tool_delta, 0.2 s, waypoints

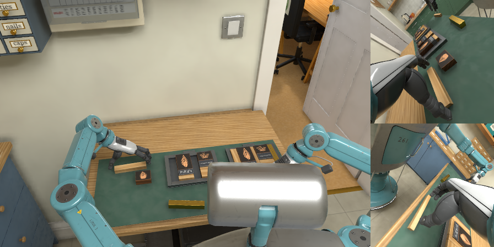R 267 775 599, 1 100 0, -98 1 -22, 64, tips 15 7 124, 21 86 125, 4 86 126. L -230 812 754, 1 100 1, -98 1 -18, 96, tips 15 25 115, 21 -119 116, 4 -119 117. Camera 1729, -2 63 77, 100 3 0

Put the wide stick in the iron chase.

R500500500500500500499t500500500i500500500m500500500 L501500505t500500500i500500500m500500500
